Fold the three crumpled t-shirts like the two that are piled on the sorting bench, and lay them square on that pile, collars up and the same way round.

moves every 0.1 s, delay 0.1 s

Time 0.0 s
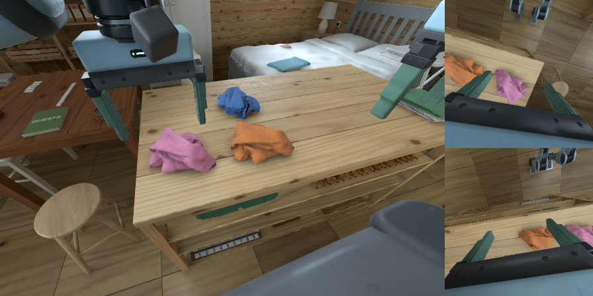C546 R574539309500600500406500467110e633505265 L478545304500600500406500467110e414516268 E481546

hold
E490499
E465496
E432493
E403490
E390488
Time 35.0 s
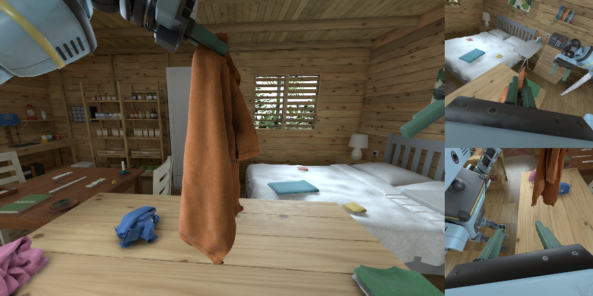C512 R573508311418557499493492599064e619503239 L502471345585538536539500408007e421505283 E505512

R481488517499514512500
R481487516499515512497
R481488515500515512500
R481488515500514512500
R482489515500513511500
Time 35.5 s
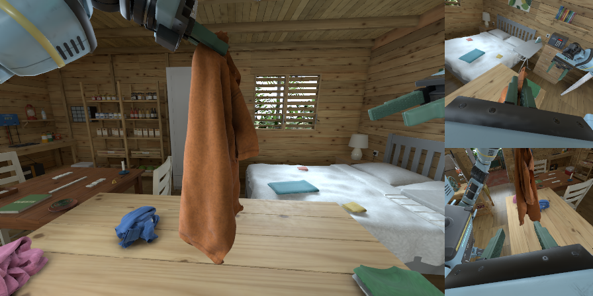C512 R563502320410537522521495598061e621504234 L502471345585538536539500408007e421505283 E505512

R484491514500512510500
R488493511499509508500
R492495508499507506503
R495497504
R499499501501501501496
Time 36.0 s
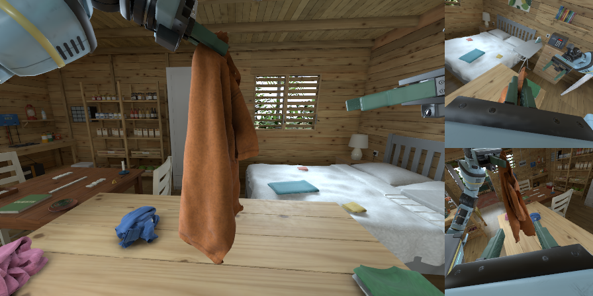C512 R556498326410524537538501592064e622503233 L502471345585538536539500408007e421505283 E505512

R500500500
R500500500500500500500
R500500500
hold
hold
R496503505500499500500
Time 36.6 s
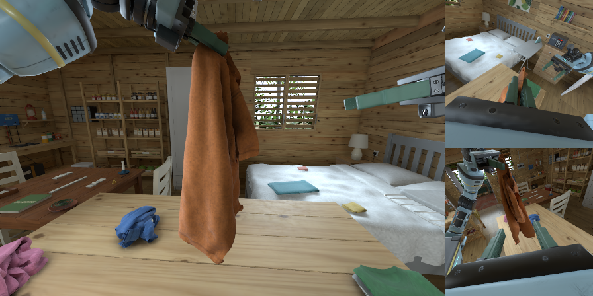C512 R556497326410524537538500592060e622503233 L502471345585537536539500408007e421505283 E505512

R491507510500497500503
R486513515500495500500
R482516519500494500495
R479518521500494500500
R476516520500493500500
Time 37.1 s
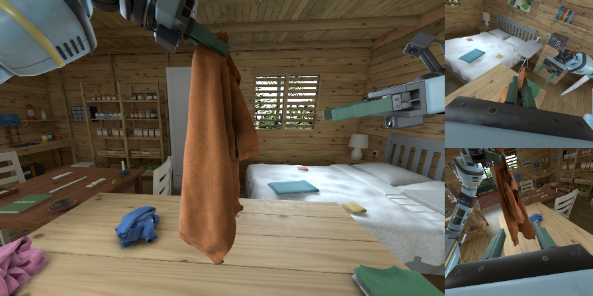C512 R548504334408524529530500595058e617505244 L502471345585538536539500408007e421505283 E505512

R473516518500493500500e487510532
R471517516500493500500
R472516512500493500500e489514528
R471513509500494500503
R470512509e489512521
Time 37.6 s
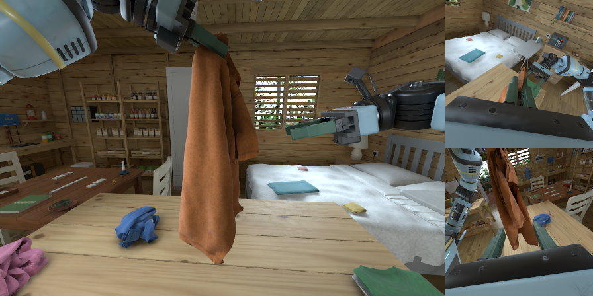C512 R533513342405525517518500598060e610511260 L502472346585538536539500408007e420506283 E505512

R468512509500499500496e492518521
R476509507e497519517
R484505504e499517513
R488503502e500517511
R487504501e500523513
